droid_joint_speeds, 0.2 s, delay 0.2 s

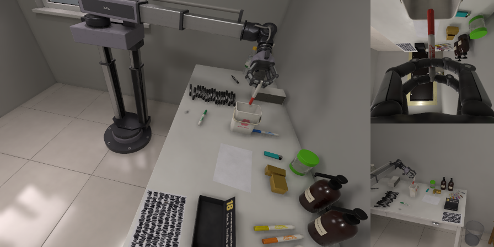R joints -79 219 268 -52 -81 -7, 436 949 271, 80 0 -60, -1 100 0, 0, tips 18 -7 130, 18 3 130, -18 11 129, -18 -12 129. Torso joints 839. Camera 1107 750 606, -73 -10 -67, -21 98 7

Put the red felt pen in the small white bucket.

[0.00, 0.000, 0.000, -0.01, 0.00, 0.00, 1.00, 0.000, 0.000, 0.000, 0.000, 0.000, 0.000, 0.000, 0.000, 0.000, 0.000, 0.000, 0.000, -0.101]
